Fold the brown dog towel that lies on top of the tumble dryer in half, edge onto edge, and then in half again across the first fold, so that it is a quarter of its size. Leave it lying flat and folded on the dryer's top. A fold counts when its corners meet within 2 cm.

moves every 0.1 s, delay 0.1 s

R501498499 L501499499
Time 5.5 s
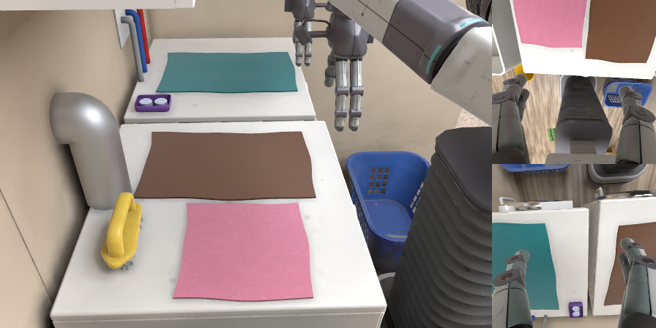C538 R537618523500600500502500400126t500425646i512574647m488574647e620540568 L539595410500600500498500600126t500575645i512426647m488426647e575556326

hold
R501498501
R502498505500501501500
R502497508
R502496511499501501500e505501502
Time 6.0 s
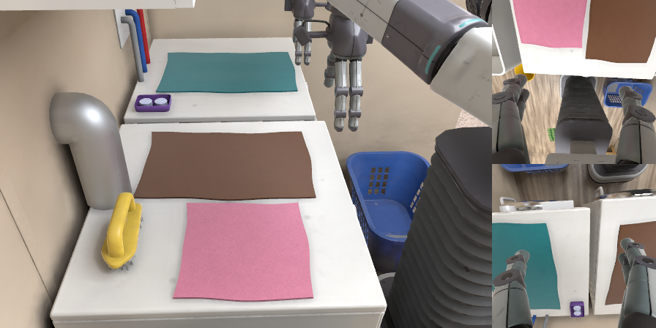C538 R537618525499600500501500400126t500425646i512574647m488574647e621540569 L539595410500600500498500600126t500575645i512426647m488426647e575556326

R502497514499502501500e507502503
R502497517499502501500e508504504
R503498519498502501500e508507505
R503498521498502502500e511510507
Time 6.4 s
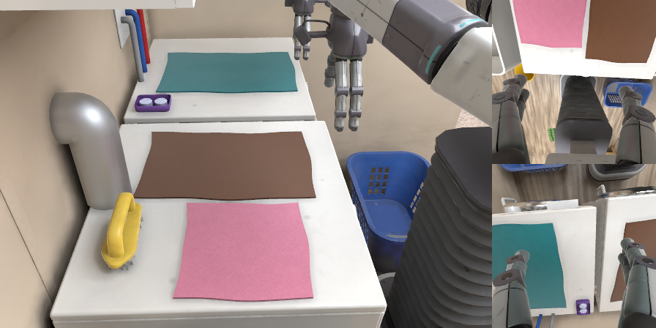C538 R537618531498600498499498400126t500425646i512574647m488574647e625542571 L539595410500600500498500600126t500575645i512426647m488426647e575556326

R504499521498502502500e512511507
R505501521497502501500e511513507
R505503519497502501500e511515507
R505505518496501501500e510517507
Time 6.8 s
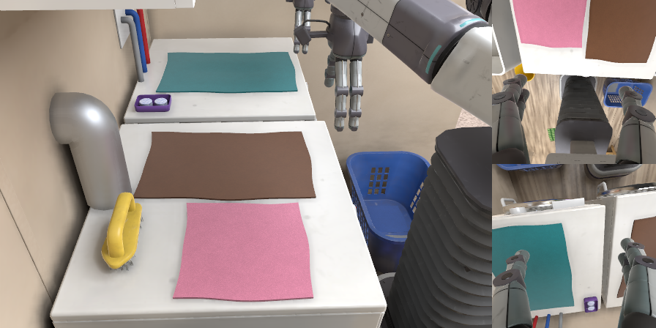C538 R538618541496600493496493400126t500425646i512574647m488574647e632548575 L539595410500600500498500600126t500575645i512426647m488426647e575556326

R505508516495500501500e509520507
R504509513495499501500e507523507
R503511509495498501500e504526506
R502514504495496501500e503531506
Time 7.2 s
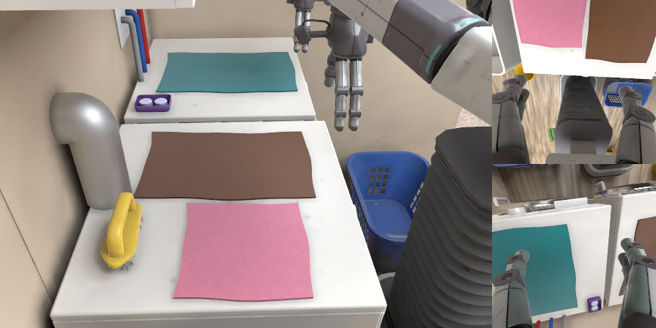C538 R539623547494599485497485401126t500425646i512574647m488574647e637557578 L539595410500600500498500600126t500575645i512426647m488426647e575556326

R500516499495495501500e500533505
R498515494494494501500e495536504
R496516489494492501500e490536501
R493515483495491502500e484533499 L502498499
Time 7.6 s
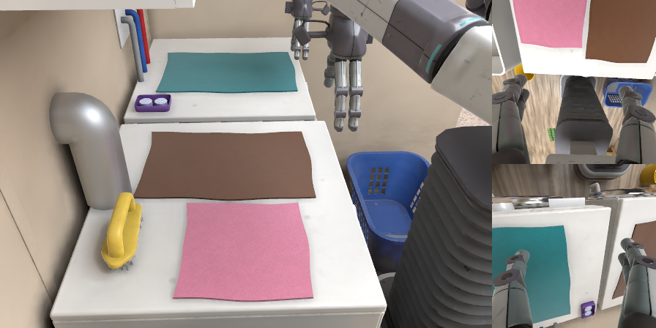C538 R538629546494597476505476403126t500425646i512574647m488574647e637569580 L539594410500600500498500600126t500575645i512426647m488426647e575556326

R491517478495490501500e480535497
R487510475496488502500e477530495
R488510472497487501500e473525493
R487508470499487502500e472520492
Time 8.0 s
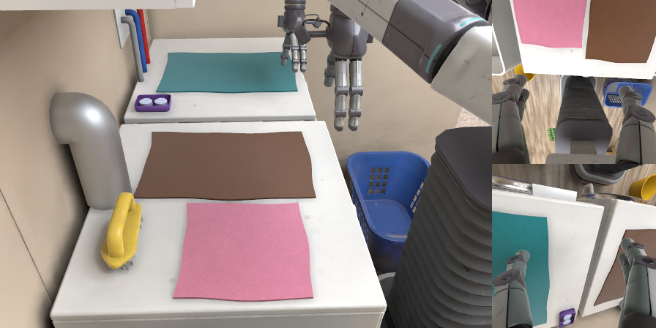C538 R532637535498595468524469408126t500425646i512574647m488574647e628584579 L539595410500600500498500600126t500575645i512426647m488426647e575556326

R486505467500486502500e469517490
R486503465500485502500e469513489
R485500465501484503500e467508487
R486498467502484503500e467504486
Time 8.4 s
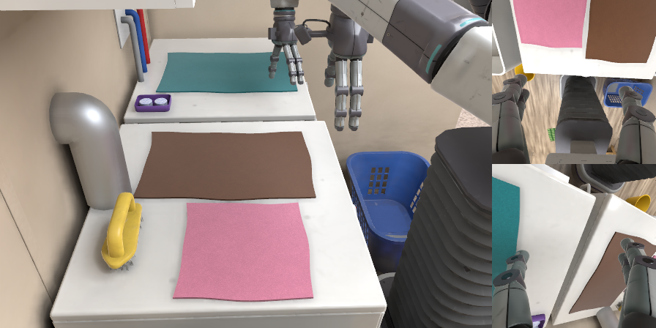C538 R526639523502595468542470414126t500425646i512574647m488574647e618589576 L539594410500600500498500600126t500575645i512426647m488426647e575556326

R487496469504485503500e468500486
R488494470505486503500e468496485
R489492472505486503500e471493485
R489490475506486503500e473491485
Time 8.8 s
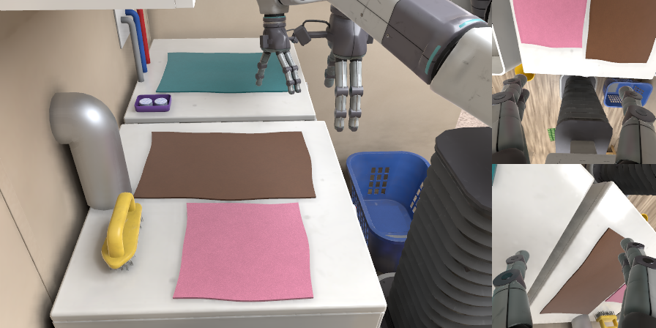C538 R520638510505596474562477425126t500425646i512574647m488574647e605589570 L539595410500600500498500600126t500575645i512426647m488426647e575556326

R490491479507488503500e474489485
R491491481507489503500e477488486
R492489483507489503500e479487486
R493489487506490503500e481487486
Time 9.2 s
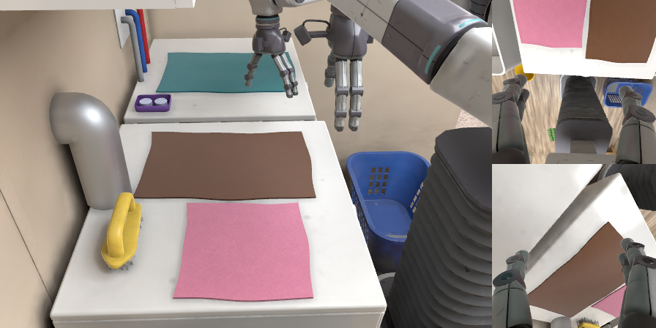C538 R515635501505599485576487436126t500425646i512574647m488574647e595584564 L539595410500600500498500600126t500575645i512426647m488426647e575556326

R494490489506492503500e484487487
R495490491506493502500e486488488
R496491493505494502500e487490489
R496493494504495502500e490492491
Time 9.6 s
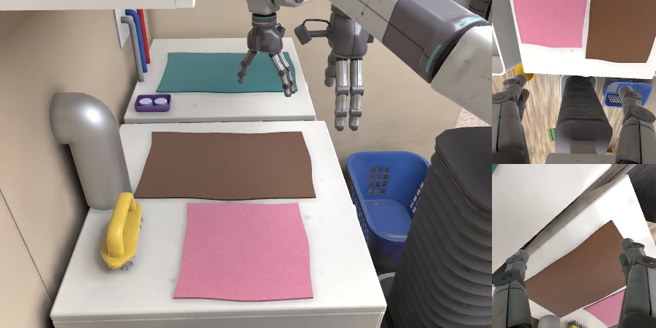C538 R512631497503600494583494445126t500425646i512574647m488574647e589578560 L539595410500600500498500600126t500575645i512426647m488426647e575556326

R497494496504497502500e494493494
R499494497503498501500e494495494
R500496498e496498496
R500498499500499500500
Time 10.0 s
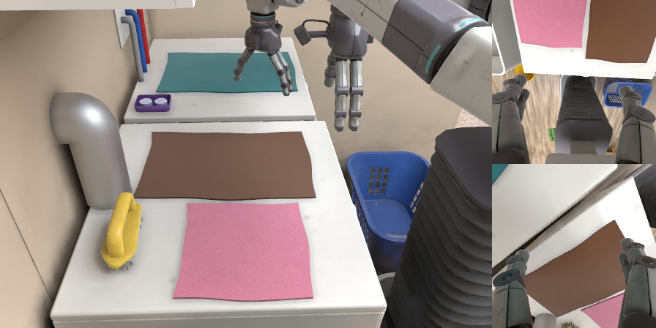C538 R511629496501600499586499448126t500425646i512574647m488574647e586575557 L539595410500600500498500600126t500575645i512426647m488426647e575556326

hold
hold
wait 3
R503497499
hold
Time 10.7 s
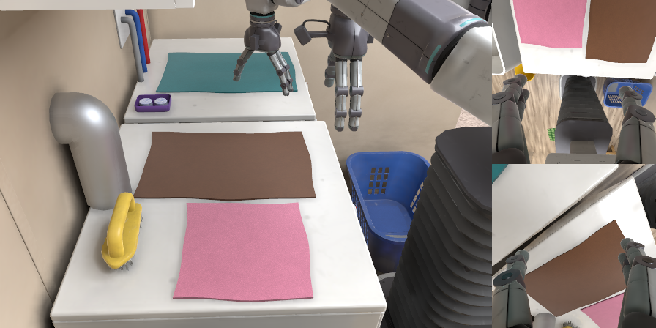C538 R511629496501600499586498449126t500425646i512574647m488574647e586574557 L539595410500600500498500600126t500575645i512426647m488426647e575556326

hold
hold
R499501497500498500500t500504500i500496500m500496500 L496508501500494500500t500495500i500505500m500505500
R496504495501496500500t500510500i500490500m500490500 L491518504500487500500t500490500i500510500m500510500
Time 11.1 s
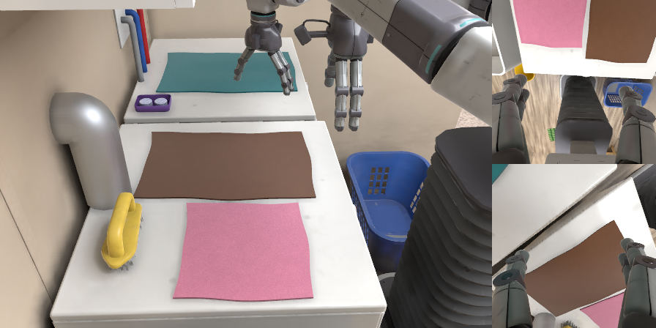C538 R511629496501600499586498449126t500425646i512573647m488573647e586574557 L539595410500600500497500600126t500575645i512426647m488426647e575556326

R495506494501494500500t500510500 L488523505500484500500t500490500i500509500m500509500
R495507494500493500500t500506502i500496501m500496501 L486523505500483500500t500494502i500504501m500504501
R495507494500494501500t500498500i500500499m500500499 L486523506500482500500t500502500i500501500m500501500
R494506493500494501500t500500499i500497499m500497499 L486522506500482501500t500500499i500503499m500503499
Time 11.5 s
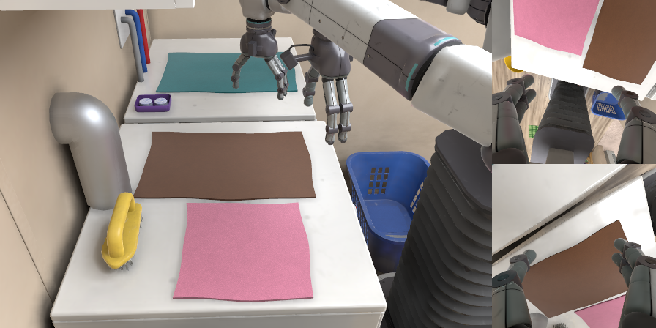C538 R508632494502600500590499457113t500435647i512565647m488565647e583576555 L533605413501600500472501596112t500565647i512436647m488436647e573559328

R494505493500494500500i500497499m500497499 L485521506500482501500i500503499m500503499
R494505493500494500500t500504499i500498500m500498500 L484521506500482500500t500497500i500499500m500499500
R493505492500494500500t500510501i500492501m500492501 L484521507500483500500t500488502i500508502m500508502
R493506492500494500500t500501500i500499500m500499500 L483521507500483501500t500499500i500501500m500501500
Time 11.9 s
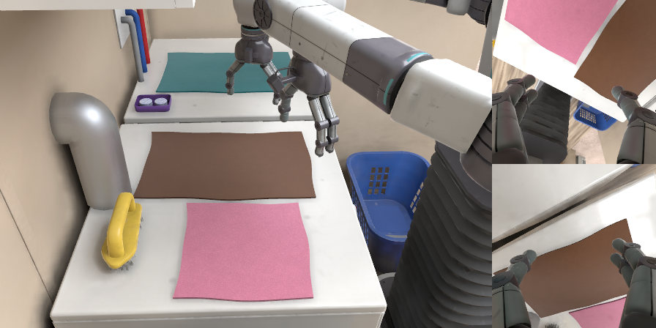C538 R505635491501600500594499466107t500437646i512561647m488561647e581577552 L526615416501600499448501585109t500564646i512437647m488437647e570563333

R494505493500494501500t500499500i500501500m500501500 L483518507501483501500t500497500i500504500m500504500
R494505492500494501500 L483519507501482500500t500504499i500497499m500497499
R493504492500494500500i500502500m500502500 L483517507500482500500
R492504491500493500500 L482518508500482501500
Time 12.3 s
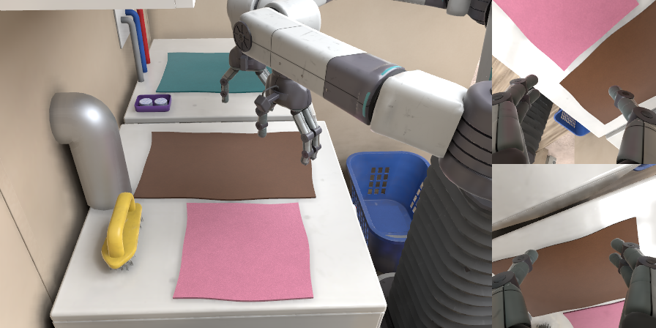C538 R501639487501600500597499476106t500438646i512561647m488561647e577578547 L517625420501600500425501566104t500562646i512440647m488440647e566568340

R492504491500494501500 L481517508500483501500
R492504491500494501500 L480517508500483500500
R492504491500494500500 L480516509500483500500
R491504491500494500500 L479515509500483501500
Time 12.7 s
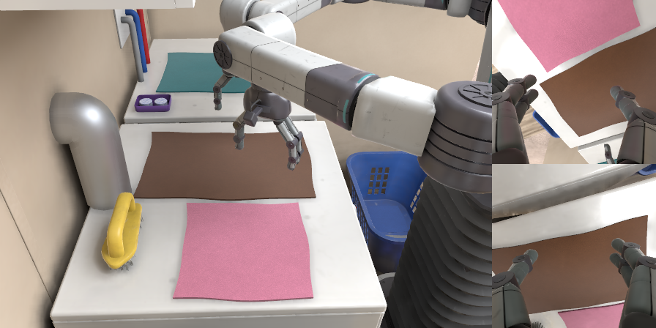C538 R497641484501600500599499484106t500438646i512561647m488561647e574579544 L509632423502600500412502547106t500562646i512439647m488439647e564571346

R491504491500494500500e491500485 L479514509500482501500
R491503490500494501500 L479514509500482501500
R491502490500494501500 L478514509500483501500
R491503490500494500500 L477514509500483501500
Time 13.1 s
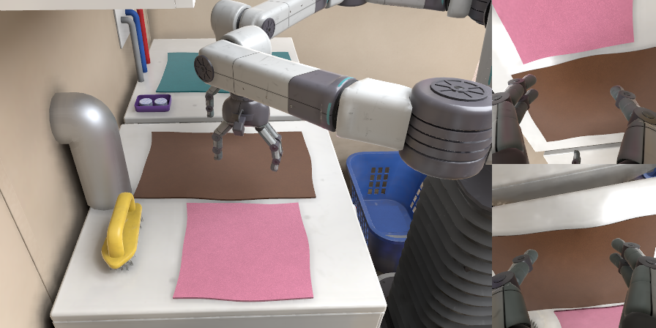C538 R493643480501600500600499493106t500438646i512561647m488561647e571579539 L499639428501600500402501522106t500562646i512439647m488439647e562574357

R491503490500494500500 L478513509500484501500
R492502491500495501500 L480510508500485501500
R496500494501497501500 L489505505500491500500
R500499498
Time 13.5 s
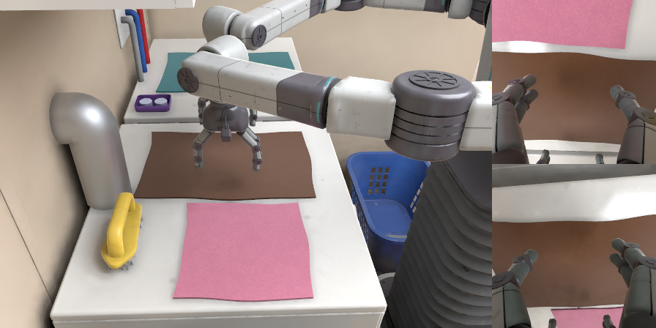C538 R488645477501600500600499501106t500438646i512561647m488561647e568580533 L489645432501600500400501499106t500562646i512439647m488439647e562578371

hold
R502498499500500500500
L501498498500500501500
hold
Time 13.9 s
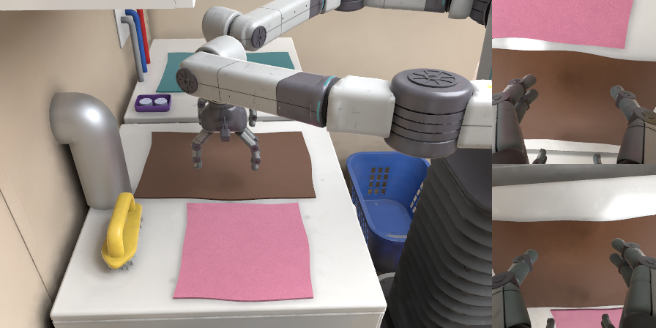C538 R489645477501600501600499501106t500438646i512561647m488561647e568580532 L489645432501600500400501499106t500562646i512439647m488439647e562579373

R501503499 L501503499
R501511499500501500500 L501512498500501500500
R502518499 L501518497
R501519499 L501519498
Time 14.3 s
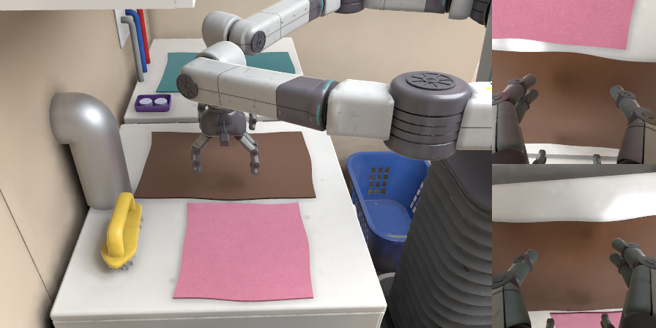C538 R489648477501600501600499501106t500438646i512561647m488561647e567582532 L489649432501600500400501499106t500562646i512439647m488439647e562580374

R501517499 L502517498
R501513500 L502514499
R502511500 L502511499
R502509500e498503496 L502509499
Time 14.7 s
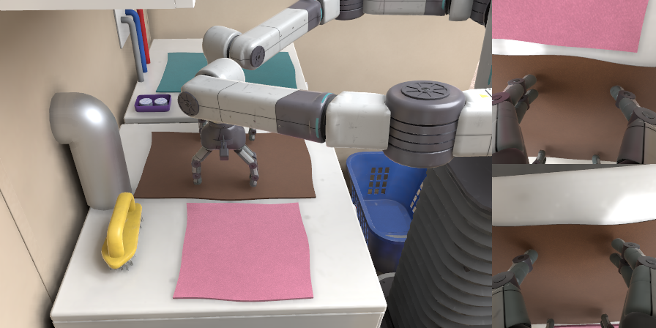C538 R488656477501600501600499500106t500438646i512561647m488561647e567585531 L489656432501600500400501499106t500562646i512439647m488439647e563584375

R501505499e498501495 L502505499
R501502499
hold
hold
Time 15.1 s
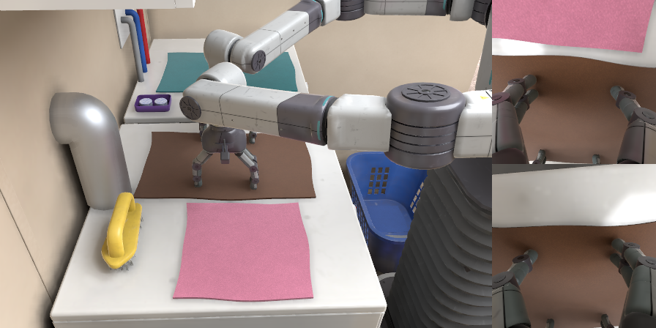C538 R489658477501600501600499500106t500438646i512561647m488561647e567586531 L489658432501600500400501499106t500562646i512439647m488439647e563585375

R501503499t500506500i500495500m500496500 L501503499t500494500i500505500m500505500
R500503499 L500503499
Rm500495500
R501503500i500494500m500495500 Li500506500m500506500
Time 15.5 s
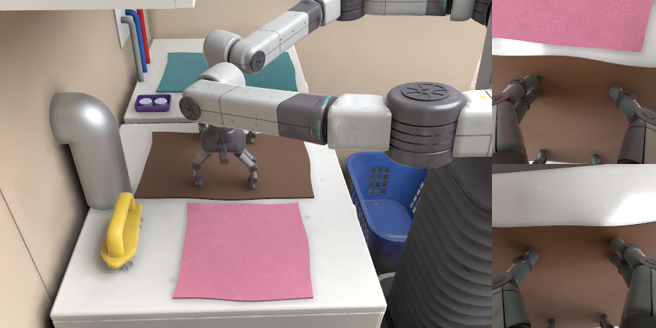C538 R488658476500600501600500500102t500440645i512559646m488560646e567586531 L488658432501600500400501499101t500560645i512441646m488441646e563586376

Rm500494500 L502503498
Ri500494500m500494500 Lt500496500i500506500m500506500
Rt500504500i500494500m500494500 Lt500495500i500507500m500507500
Rt500505501i500493501m500493501 Lm500507501
Ri500493501m500493501 Lt500495501i500507501m500507501
